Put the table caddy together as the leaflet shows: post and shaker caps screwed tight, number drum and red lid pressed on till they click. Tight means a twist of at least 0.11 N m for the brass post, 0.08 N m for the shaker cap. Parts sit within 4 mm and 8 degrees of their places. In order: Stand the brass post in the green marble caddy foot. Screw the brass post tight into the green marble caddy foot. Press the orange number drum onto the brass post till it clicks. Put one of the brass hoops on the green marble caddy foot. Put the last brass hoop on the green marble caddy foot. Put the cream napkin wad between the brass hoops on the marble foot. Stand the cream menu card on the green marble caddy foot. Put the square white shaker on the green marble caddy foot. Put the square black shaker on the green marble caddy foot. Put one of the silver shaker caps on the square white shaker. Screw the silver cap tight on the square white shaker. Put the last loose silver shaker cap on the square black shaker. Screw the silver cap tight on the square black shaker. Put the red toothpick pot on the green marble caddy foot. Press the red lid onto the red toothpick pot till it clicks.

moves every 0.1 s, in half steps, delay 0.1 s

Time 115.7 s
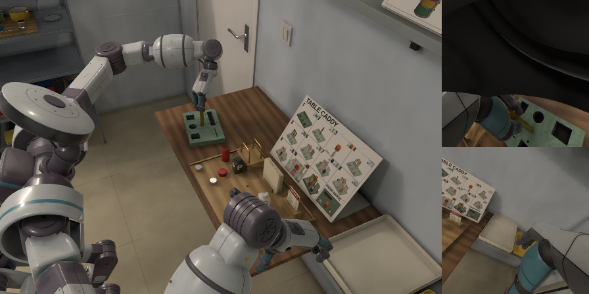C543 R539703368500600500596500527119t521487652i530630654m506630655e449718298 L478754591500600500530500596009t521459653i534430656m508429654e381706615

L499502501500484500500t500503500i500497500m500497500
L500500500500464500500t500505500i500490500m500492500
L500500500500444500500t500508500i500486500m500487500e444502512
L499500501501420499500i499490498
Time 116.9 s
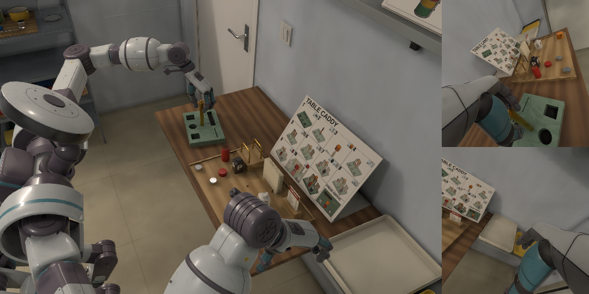C543 R539703368500600500596500527119t521487652i530630654m506630655e449718298 L477754591498600500406498534030t522467653i534417655m509417655e343712618

Re501500499 L499500499501424496500e482496499
L500498497501424499500
L501496499501420499500
L503498497503418500500
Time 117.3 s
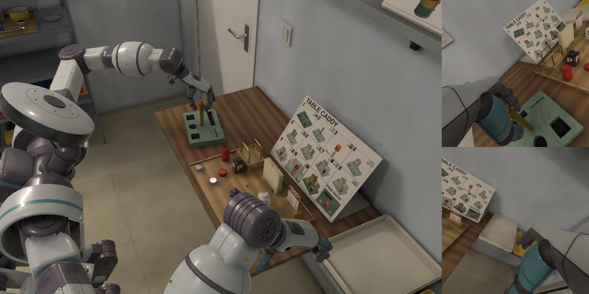C543 R539703368500600500596500527119t521487652i530630654m506630655e449718298 L477754591499600499402499478030t522467653i534417655m509417655e342711618

L503500497503414500500
L503498497503406500500
L504498499503400500500e596466496
L504498499504398501500
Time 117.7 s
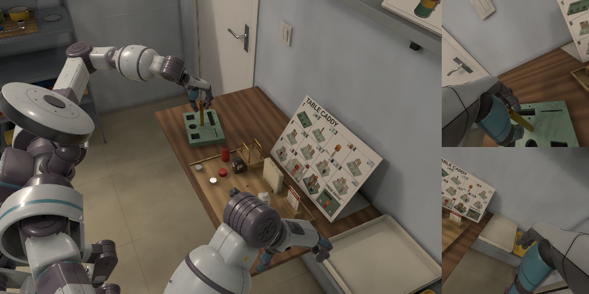C543 R539703368500600500596500527119t521487652i530630654m506630655e449718298 L477754591501600498436499423030t522467653i534417655m509417655e356706618

L503498500503412503500e599464488
L503500497503432503500
L501498499504462504500
L500498500503486503500
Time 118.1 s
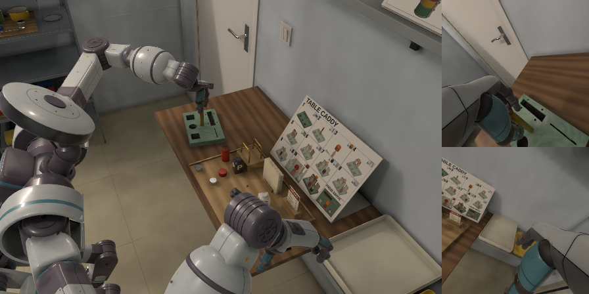C543 R539704368500600500596500527119t521487652i530630654m506630655e449718298 L478754591501600499489500401030t522467653i534417655m509417655e372701616

hold
hold
L501502499501502501500t500499500i500502500m500502500
Lt500496500i500505500m500505500
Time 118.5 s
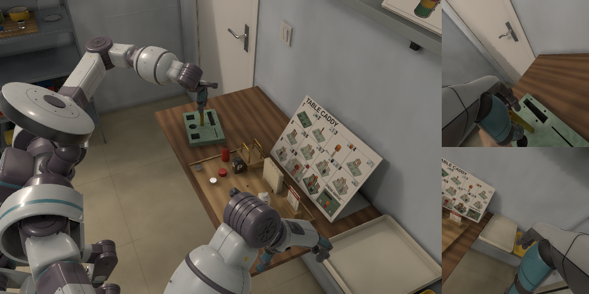C543 R539703368500600500596500527119t521487652i530630654m506630655e449718298 L478754591500600500492500400029t522467653i534418655m509417655e373701616

L499500499499504501500t500496500i500505500m500505500
Lt500496500i500505500m500506500
L500498500500502500500t500496500i500505500m500505500
L500500500500502500500t500496500i500505500m500506500
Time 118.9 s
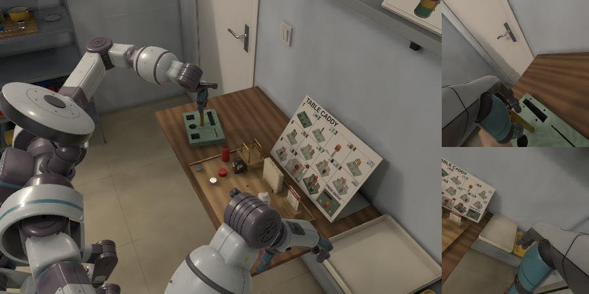C543 R539703368500600500596500527119t521487652i530630654m506630655e449718298 L478754591500600500489500401019t522463653i534424655m509424655e373701616

L500500500500504500500t500496500i500505500m500506500
L500500500500504500500t499496500i500505500m500506500
L500500500500504500500t499501500i500506500m500501500
L499500499500506500500t500497499i499502499m500502498
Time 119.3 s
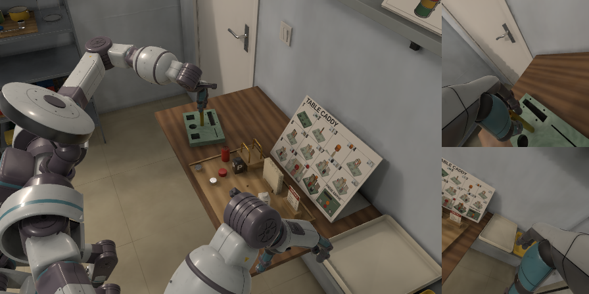C543 R539703368500600500596500527119t521487652i530630654m506630655e449718298 L478754591500600500487500401010t522459653i534429655m509430655e372701616

L499502499500512500500t501489497i498504498m499505497
L499502499500518500500t502483495i498507497m499508496
L500500500500536500500t502484495i498509497
L499500501500552500500t501484495i498510497m500508497
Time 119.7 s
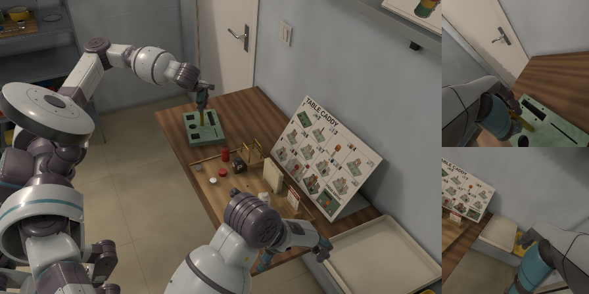C543 R539703368500600500596500527119t521487652i530630654m506630655e449718298 L478754591499600500476500403007t522457653i534429655m509431654e367703617

L499500501499560499500t501490497i499507497m500506498e435514506
L499500501499560499500t501488497i499508497
L499502501499562499500t501486496i498509497m499507497
L499502501499562499500t501484495
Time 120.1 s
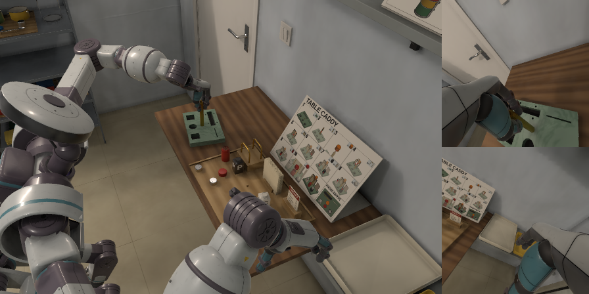C543 R539703368500600500596500527119t521487652i530630654m506630655e449718298 L478754591499600501437500423007t522457653i534429655m509431654e354707618

L499502501497562497500
L499502501497562497500i498510496
L499502501499562499500
L499502501497562500500
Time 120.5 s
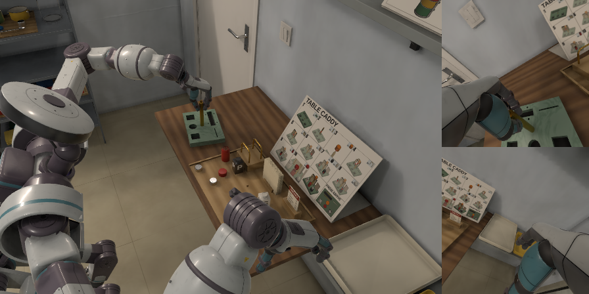C543 R539703368500600500596500527119t521487652i530630654m506630655e449718298 L478754591500600501409500459006t522457653i534429655m508432654e344711618

L499500501497562500500
L499502501497562500500
L499502501497564500500
Re499500499 L499500501497564500500e506494500
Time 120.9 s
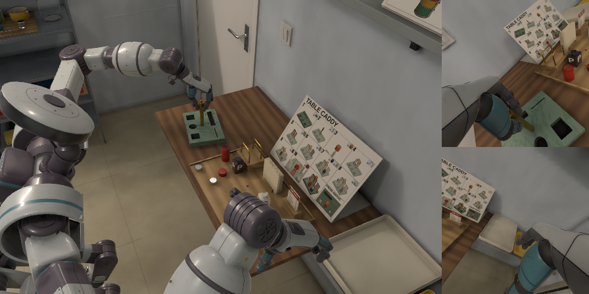C543 R539703368500600500596500527119t521487652i530630654m506630655e449718298 L478754591499600501400499504006t522456653i534429655m508432654e341712618

L499500501497562500500
L499500501499562501500t498486495i498511496
L500500500499562501500
L500500500499562501500t496488496i498511496m500505498
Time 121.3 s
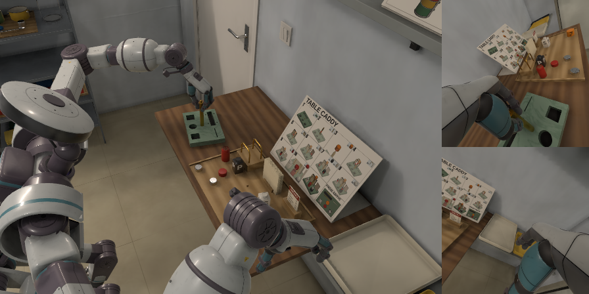C543 R539703368500600500596500527119t521487652i530630654m506630655e449718298 L478754592500600501413499549005t525455653i534428655m508433654e346711618

Re499500499 L500500500499562501500t496486495e548486499
L499500499499560501500t495486495i497512496
L499498499499546501500
L499498499500530503500
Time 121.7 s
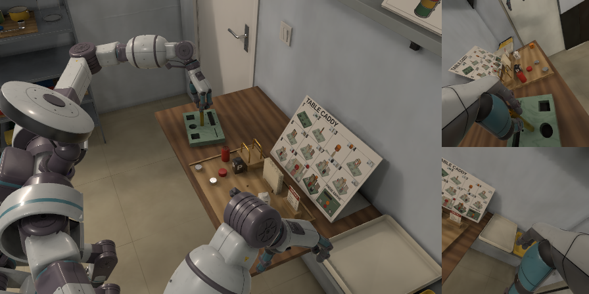C543 R539703368500600500596500527119t521487652i530630654m506630655e449718298 L478754592500600500442500581004t525455652i534428655m508435653e355709618

L499498499501522501500
L497498497501522501500t494487495m501501499
L499498499501522501500
L499498499500496500500
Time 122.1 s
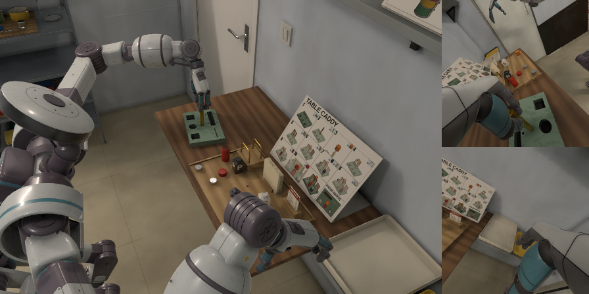C543 R539703368500600500596500527119t521487652i530630654m506630655e449718298 L478754592500600500457500590003t526455652i534427655m508436653e360709618

Lt492487495i498514495
hold
hold
hold
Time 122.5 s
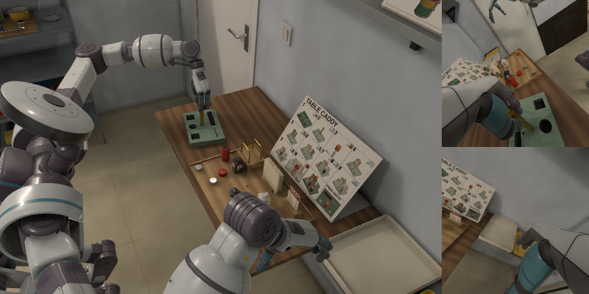C543 R539703368500600500596500527119t521487652i530630654m506630655e449718298 L478754592500600500453500588003t525455652i535428655m509435653e359709618

L499498499t491487495m501500500
hold
hold
hold
L499498499t495489496i497511496
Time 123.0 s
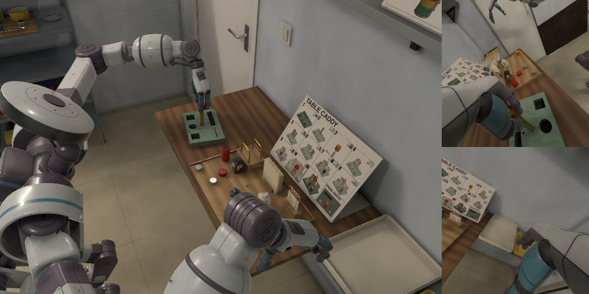C543 R539703368500600500596500527119t521487652i530630654m506630655e449718298 L478754592500600500453500588003t519455652i535428655m509435653e359709618

L499498499500502500500t503496499i499504498
Lt506501501i500499500
L497496497t505502501m500499500
L497496497501498501500m500498500
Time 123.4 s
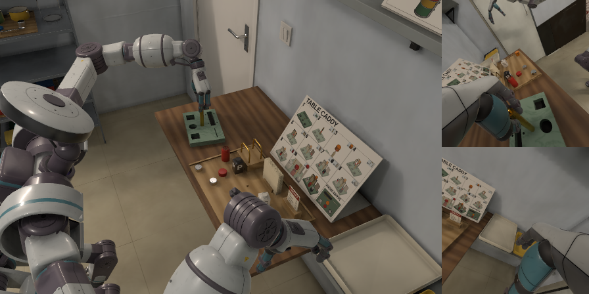C543 R539703368500600500596500527119t521487652i530630654m506630655e449718298 L478754592500600499454501589005t520456652i536426655m509435653e359709618

L496492499t502501500i499500500
L496476499500498500500t502502500i499498500m500496500
L497456497t501507499i500493499m500491500
L497432494t499510500i500489499m500485500
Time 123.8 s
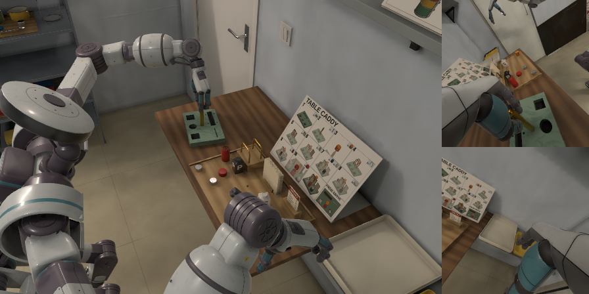C543 R539703368500600500596500527119t521487652i530630654m506630655e449718298 L478751592500600500454500589011t523458653i535424655m509431654e359708618

L498420487t498512501i499489500m500481500
L508424457t499512501i499491500m500484501e518472496
L519442426t499512501i499492500m500489501
L524468404t500512500i499491500m500492501
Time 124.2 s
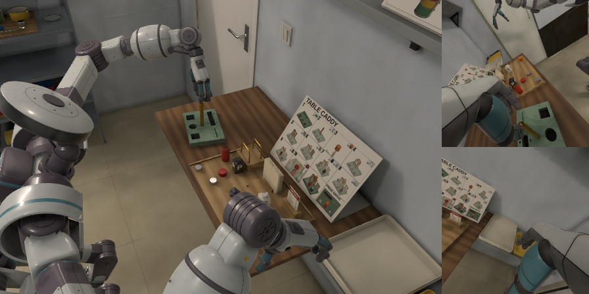C543 R539703368500600500596500527119t521487652i530630654m506630655e449718298 L479735586500600500453501588042t522473653i534411655m509410654e363703617

L526494396t500512500i499490500m500491500
L526508396m500493500e537490494
L526512396t500504500i500496500e538484493
L529514394t500499500e547482490
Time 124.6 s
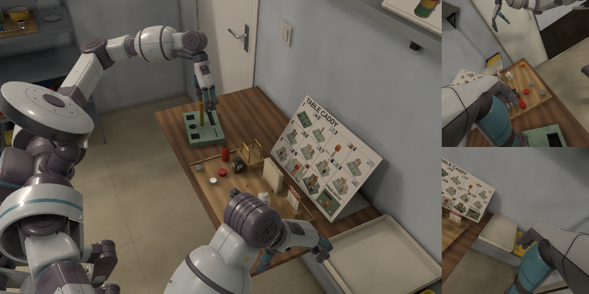C543 R539703368500600500596500527119t521487652i530630654m506630655e449718298 L484734566500600500453500588064t521485653i533401655m509401654e369702616

L531516391t500499500
L531516394
L530516398e558490484
L527516398e558484481
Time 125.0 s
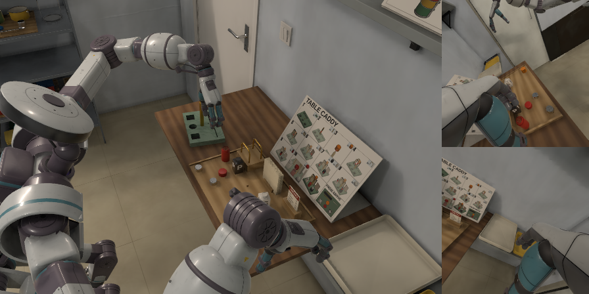C543 R539703368500600500596500527119t521487652i530630654m506630655e449718298 L491737541499600500453499588065t521485653i533400655m509400654e384698613

L526516396e559486480
L524518392e563484475
L523518388e569482470
L526516388e573484465
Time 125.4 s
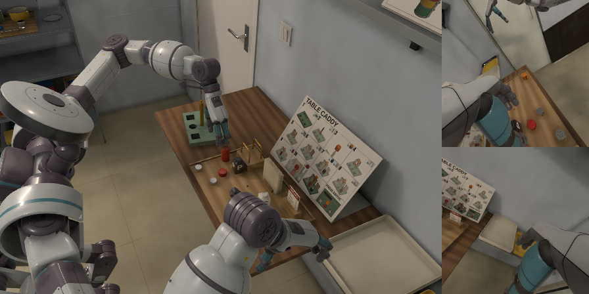C543 R539703368500600500596500527119t521487652i530630654m506630655e449718298 L496741518499600500453499588065t521485653i533400655m509400654e398694607

L529516391e575484461
L529516394499498499500e577486455
L529516394e574484453
L527516395e573482448
